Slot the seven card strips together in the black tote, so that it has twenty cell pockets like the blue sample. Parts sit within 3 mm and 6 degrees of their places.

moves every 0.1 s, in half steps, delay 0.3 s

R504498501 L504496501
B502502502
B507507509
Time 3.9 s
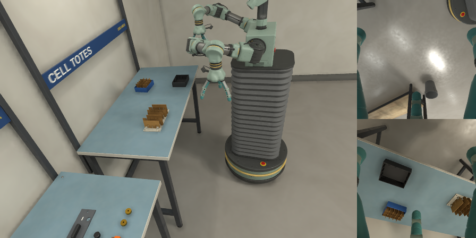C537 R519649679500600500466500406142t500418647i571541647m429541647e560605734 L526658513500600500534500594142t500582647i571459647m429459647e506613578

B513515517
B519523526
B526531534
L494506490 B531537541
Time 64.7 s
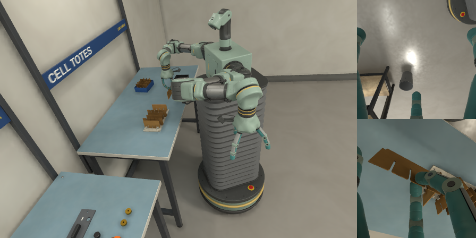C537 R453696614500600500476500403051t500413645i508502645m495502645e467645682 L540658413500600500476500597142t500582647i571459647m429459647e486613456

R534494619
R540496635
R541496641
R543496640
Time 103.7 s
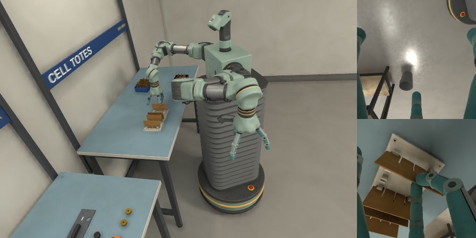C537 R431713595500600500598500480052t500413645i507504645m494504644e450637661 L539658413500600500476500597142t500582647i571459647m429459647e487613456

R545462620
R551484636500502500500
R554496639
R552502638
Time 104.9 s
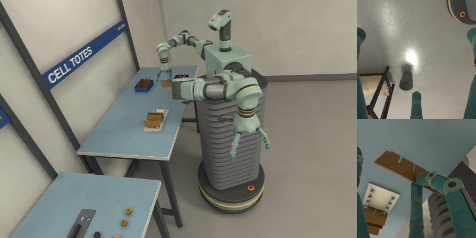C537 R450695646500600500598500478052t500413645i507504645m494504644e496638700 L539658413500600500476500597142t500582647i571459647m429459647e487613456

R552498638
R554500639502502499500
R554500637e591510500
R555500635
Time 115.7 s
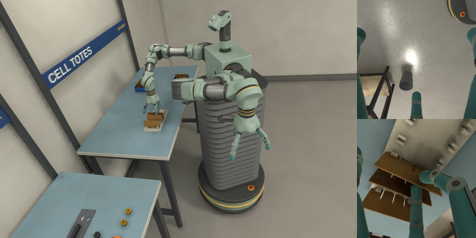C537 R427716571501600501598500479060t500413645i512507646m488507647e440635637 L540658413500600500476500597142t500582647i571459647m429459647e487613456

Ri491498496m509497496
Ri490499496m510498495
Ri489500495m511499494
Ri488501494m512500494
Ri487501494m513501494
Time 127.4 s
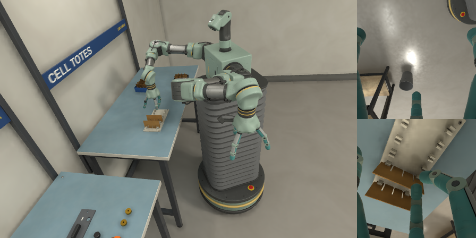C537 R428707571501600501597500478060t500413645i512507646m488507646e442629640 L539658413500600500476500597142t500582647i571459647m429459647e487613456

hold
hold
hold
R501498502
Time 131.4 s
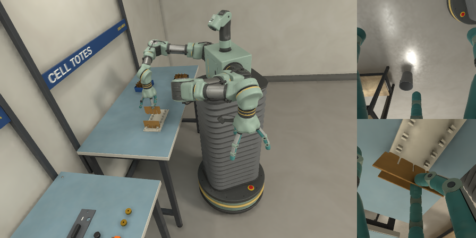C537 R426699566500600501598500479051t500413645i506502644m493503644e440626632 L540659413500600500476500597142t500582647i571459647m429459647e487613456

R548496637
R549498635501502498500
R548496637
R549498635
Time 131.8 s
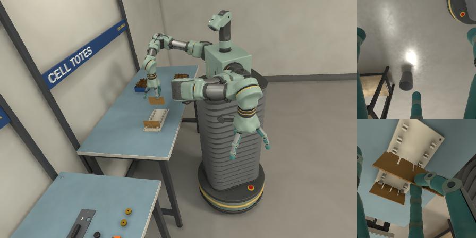C537 R433695588500600500598500479051t500413645i506502644m493503644e448622652 L539658413500600500476500597142t500582647i571459647m429459647e487613456

R551498636e598514613
R551498636501502498500
R552496638
R550500638502502501500
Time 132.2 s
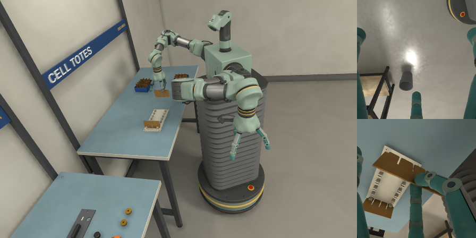C537 R440695610500600500598500478051t500413645i506502644m493503644e461624674 L539658413500600500476500597142t500582647i571459647m429459647e487613456

R551502636
R547502633
R547502633502502499500
R547500635
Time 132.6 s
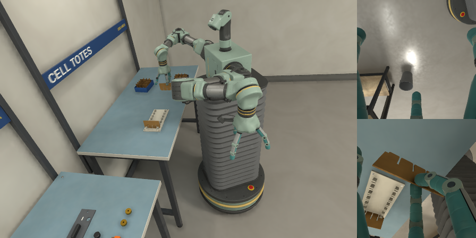C537 R448695633500600500597500477051t500413645i506502644m493503644e481629692 L540658414500600500476500597142t500582647i571459647m429459647e486613456

R548500637e625582529
R548498637
R548496637
R550496638502502499500
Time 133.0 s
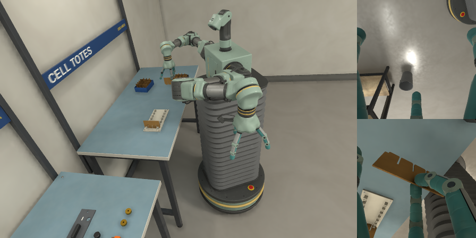C537 R456695656500600500597500477051t500413645i506502644m493503644e504642703 L539658414500600500476500597142t500582647i571459647m429459647e486613456

R551498636
R548504629502502499500
R542510613
R529522578
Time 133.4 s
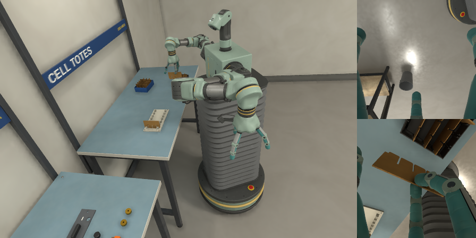C537 R464696678501600500597499476051t500413645i506502644m493503644e524652706 L539658414500600500476500597142t500582647i571459647m429459647e486613456

R516528542
R507522514
R501512502
hold
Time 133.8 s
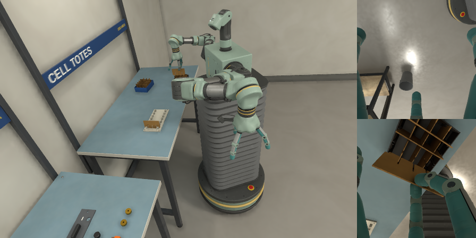C537 R470698695501600500597499475051t500413645i506502644m493503644e537652706 L540658414500600500476500597142t500582647i571459647m429459647e486613456

R502498499
hold
hold
hold
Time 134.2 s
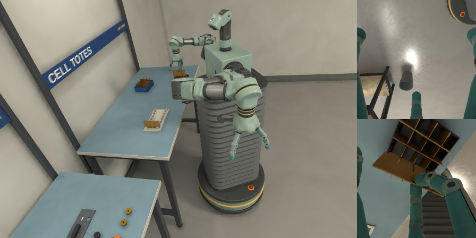C537 R470701696501600501597499475051t500413645i506502644m493503644e538653705 L539658414500600500476500597142t500582647i571459647m429459647e486613456

hold
R503496497
hold
R503496497
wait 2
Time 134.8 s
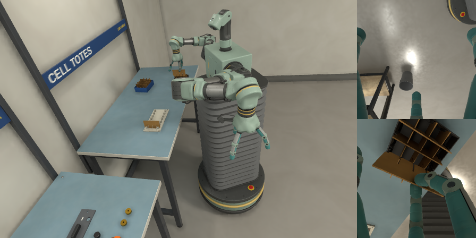C537 R470701696501600501597499475051t500413645i506502644m493503644e539653705 L539658414500600500476500597142t500582647i571459647m429459647e486613456

R502500499499502502500
R501502496497502503500
R502508494497504503500
R502512494
R501520496498502501500
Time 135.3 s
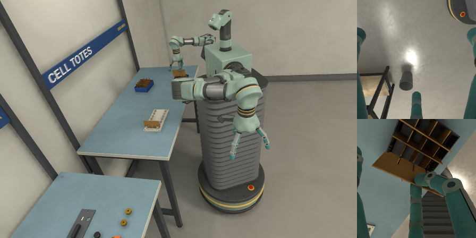C537 R470701696501600500597499475051t500413645i506502644m493503644e539653705 L539658414500600500476500597142t500582647i571459647m429459647e486613456

R501526498
R502530499
R502528499
R502520499
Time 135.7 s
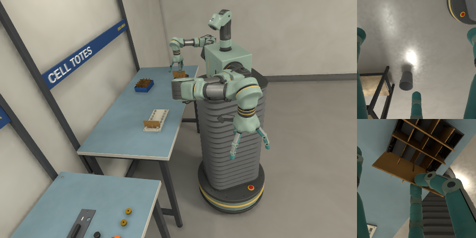C537 R470704695500600499596500473051t500413645i506502644m493503644e539655705 L539658414500600500476500597142t500582647i571459647m429459647e486613456

hold
hold
hold
hold
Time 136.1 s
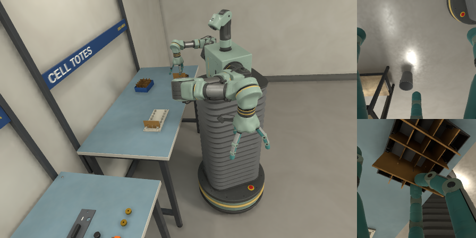C537 R470708695500600498596500473051t500413645i506502644m493503644e540657705 L539658414500600500476500597142t500582647i571459647m429459647e486613456

R504498501
R505500503
R505506503
R503512503
R502520501
R502528501e501518496
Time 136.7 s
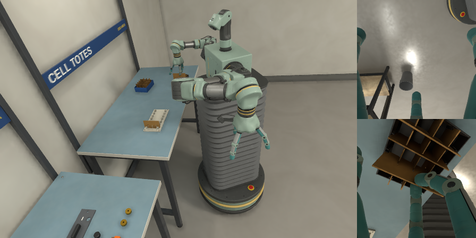C537 R470709695500600498596500473051t500413645i506502644m493503644e540657705 L539658414500600500476500597142t500582647i571459647m429459647e486613456

R502536499
R502538499
R502526499
hold
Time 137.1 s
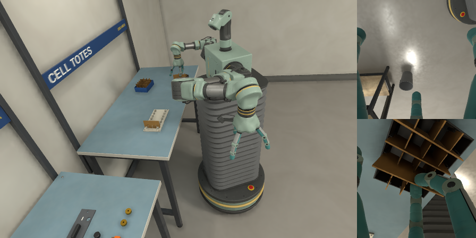C537 R470713696500600498596500474051t500413645i506502644m493503644e541658704 L539658414500600500476500597142t500582647i571459647m429459647e486613456

hold
hold
hold
Ri504503500m496503500
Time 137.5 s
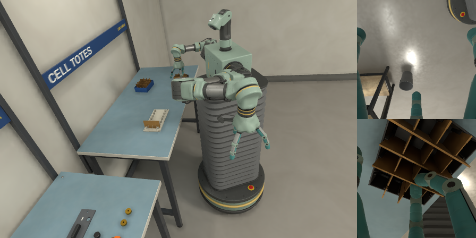C537 R470717696500600498596500473051t500413645i506502644m493503644e541661704 L539658414500600500476500597142t500582647i571459647m429459647e486613456

hold
Ri504502500m496502500
Ri505503501m496502500
Ri504502502m497502501
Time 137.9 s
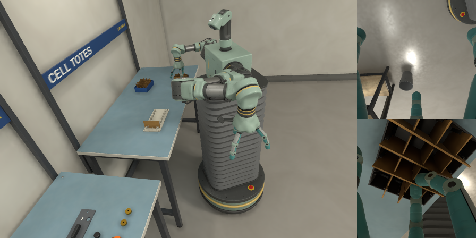C537 R470717696500600498596500473053t500413645i507503644m492504644e541661704 L539658414500600500476500597142t500582647i571459647m429459647e486613456

Ri502502502m499501502
hold
Ri499500502
hold
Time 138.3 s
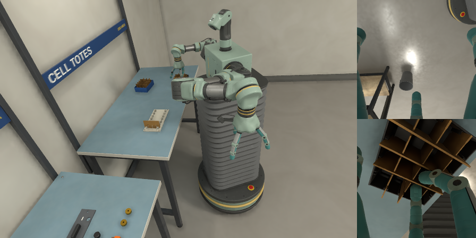C537 R470717696500600498596500473060t500413645i512506645m487507645e541661704 L539658414500600500476500597142t500582647i571459647m429459647e486613456

Ri500500501
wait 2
R502474501
R500452494
R488438461e473480507
R475440423
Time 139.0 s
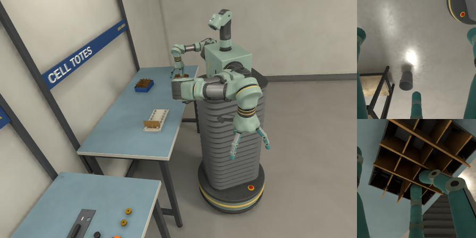C537 R470717696500600498596500473060t500413645i511507647m488506646e541661704 L539658414500600500476500597142t500582647i571459647m429459647e486613456

R464458389
R460478371500498500500e409486507
R460490363
R460494363500498500500e384452500
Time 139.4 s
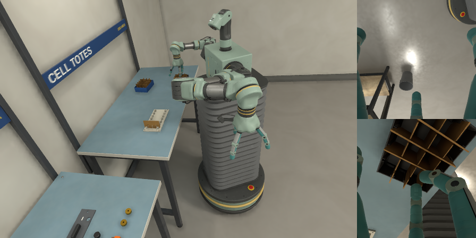C537 R468709691499600498596500473060t500413645i512507647m488506646e538658705 L540658414500600500476500597142t500582647i571459647m429459647e486613456

R460494363
R460496363
R461498361
R459498361498500499500e342414449
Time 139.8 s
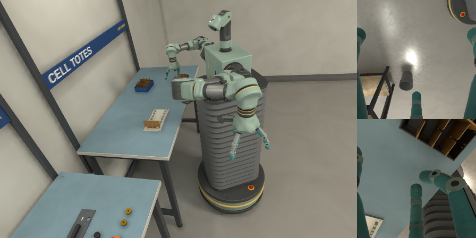C537 R461707669500600499597500474060t500413645i512507647m488506646e522654706 L539658414500600500476500597142t500582647i571459647m429459647e486614456

R457498358
R457500358498498499500
R455500358
R455502360
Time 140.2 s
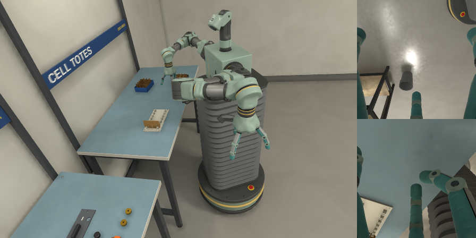C537 R454707646500600500597500475060t500413645i512507647m488506646e498639701 L539658414500600500476500597142t500582647i571459647m429459647e486613456

R456500356
R458498354
R460496357498498501500
R461496359
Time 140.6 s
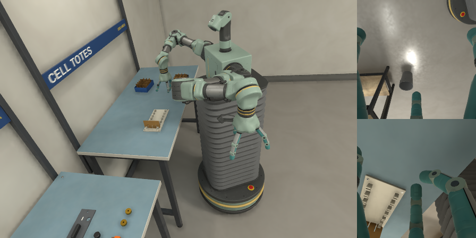C537 R446707623500600500597500476060t500413645i512507647m488506646e472630686 L539658413500600500476500597142t500582647i571459647m429459647e487613456

R459496361
R459496359498498499500
R457498360
R456498362
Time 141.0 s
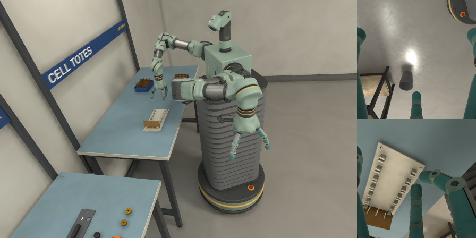C537 R439707599500600500597500476060t500413645i512507647m488506646e454627665 L539658413500600500476500597142t500582647i571459647m429459647e487613456

R458498364
R459496367
R463502374499498502500
R468508388
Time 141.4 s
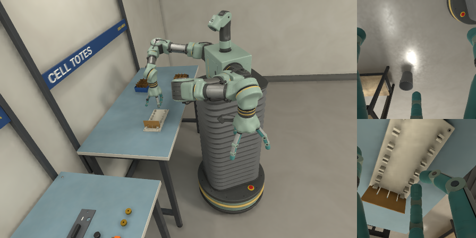C537 R431707576501600500597499477060t500413645i512507647m488506646e443628642 L539658413500600500476500597142t500582647i571459647m429459647e487613456

R479520418
R486526451
R493520480
R497510495
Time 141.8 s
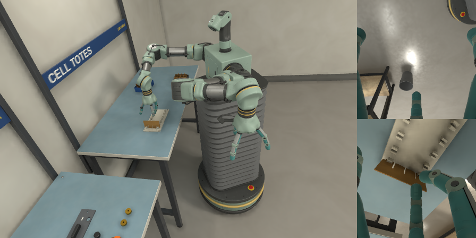C537 R424707554501600500597499478060t500413645i512507647m488506646e439630621 L539659413500600500476500597142t500582647i571459647m429459647e487613456

R500502500500500500500
hold
hold
hold
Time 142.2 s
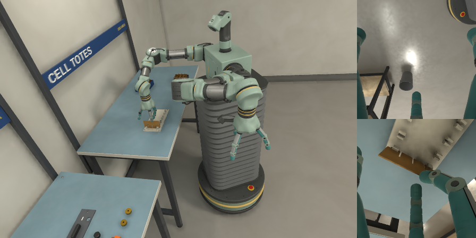C537 R422711547500600500598500478060t500413645i512507647m488506646e438633614 L539658413500600500476500597142t500582647i571459647m429459647e487613456

R500510508
R497520512500498500500
R497528510
R499526504
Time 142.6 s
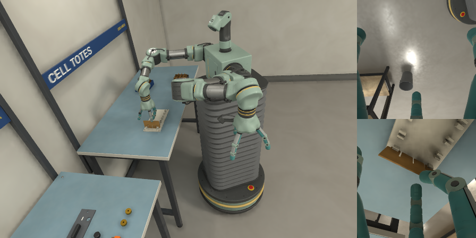C537 R422711547501600500598499478060t500413645i512507647m488506646e438633613 L540658413500600500476500597142t500582647i571459647m429459647e487613456

R500518500
hold
R502500501
hold
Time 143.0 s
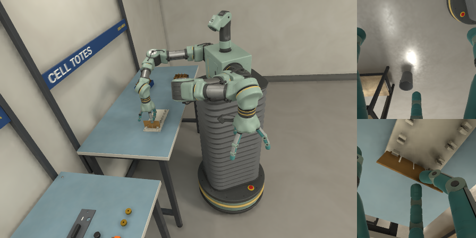C537 R421716548501600501598499479060t500413645i512507647m488506646e438636613 L539658413500600500476500597142t500582647i571459647m429459647e487613456

hold
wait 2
R501498504
hold
hold
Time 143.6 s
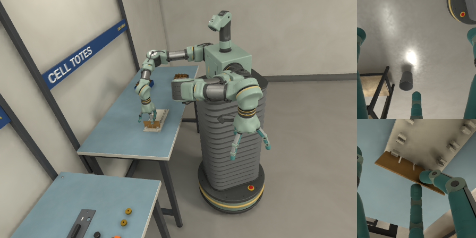C537 R421717548501600500598499479060t500413645i512507647m488506646e438636613 L540658413500600500476500597142t500582647i571459647m429459647e487613456

Ri491495495m508496497
hold
Ri491495496m508496497
Ri492496496m508496496
Ri491497495m509497495
Ri489497494m509497495
Ri489499494
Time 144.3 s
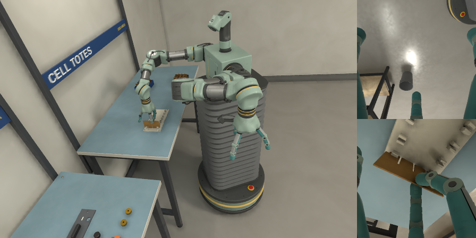C537 R421717548501600500598499479052t500413645i507503644m492503645e438637613 L540658413500600500476500597142t500582647i571459647m429459647e487613456

Ri488500494
Ri487501494
hold
hold
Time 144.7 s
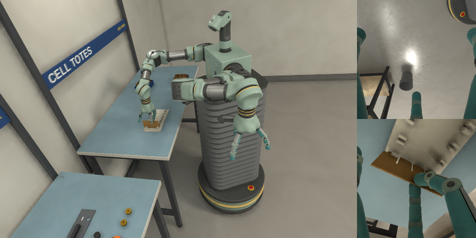C537 R421717548501600500598499479051t500413645i506501644m492501644e438637613 L540658413500600500476500597142t500582647i571459647m429459647e487613456

R503474505
R503448503
R503410503
R504390507
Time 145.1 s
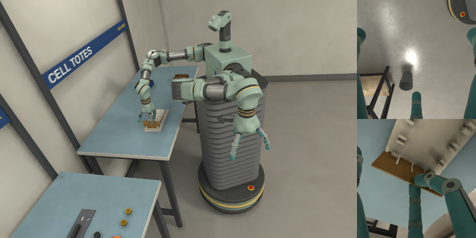C537 R421717548501600500598499479051t500413645i505502644m492502645e438637613 L540658413500600500476500597142t500582647i571459647m429459647e487613456

R515396537
R526420571
R536454607
R539478624
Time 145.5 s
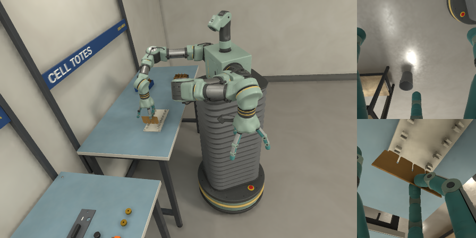C537 R421705548500600500598500479051t500413645i505502644m492502645e438629615 L539658413500600500476500597142t500582647i571459647m429459647e487613456

R541494633
R543498634
R547500635500502500500e541496627
R549498633
